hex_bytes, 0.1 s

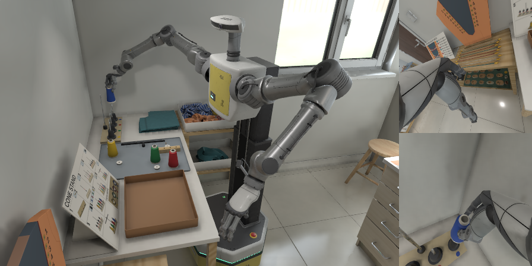R -604 696 1843, -21 94 -27, -79 0 61, 24, tips 14 23 134, 16 76 136, 7 49 68, -11 47 60. L 132 734 687, 0 100 0, 67 0 74, 104, tips 9 10 133, 25 -112 135, 6 -113 135, -11 -113 131. Base. Camera 948, 1 49 87, 100 -2 0

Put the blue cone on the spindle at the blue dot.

7FA7F881C800800800EBE800800800800800800800800800800800800800800800800800800000800800800800800800800800800800800800800800800
